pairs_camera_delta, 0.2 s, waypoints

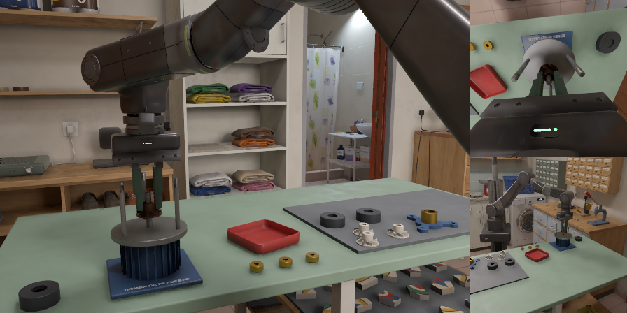R -151 80 692, 2 99 15, -94 7 -33, 20. Camera 318, -1 -99 -16

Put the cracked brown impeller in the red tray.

position x=+0 y=-5 z=-1 grip=-4
